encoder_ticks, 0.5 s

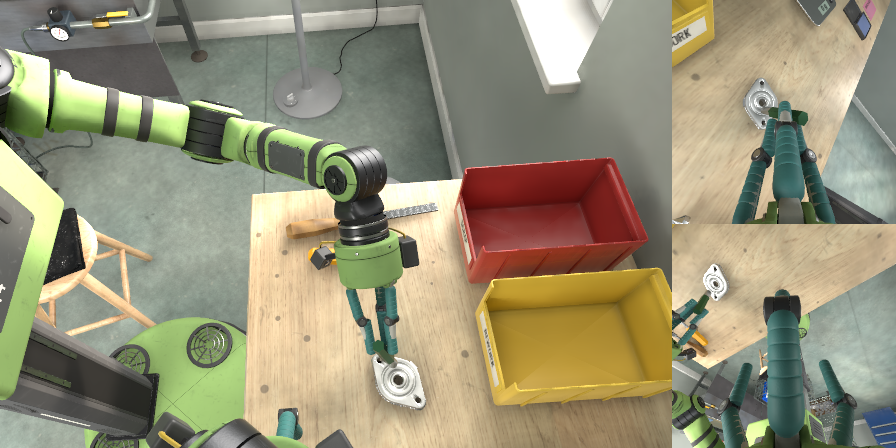R joints 98 52 -71 99 100 -114 51, 457 -257 265, 0 0 -100, 0 -100 0, 102. L joints 53 11 -43 79 73 -74 27, 557 -76 106, 10 -74 -67, -31 -66 68, 20. Torso joints 780. Camera 513 -251 743, -1 49 -87, 100 -6 -5
3162,2637,1242,3179,3182,750,2623,102,2648,2179,1562,2941,2881,1205,2361,20,780

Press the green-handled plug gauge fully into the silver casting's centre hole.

3162,2637,1242,3179,3183,750,2624,102,2690,2092,1621,2673,2995,1182,2332,0,780
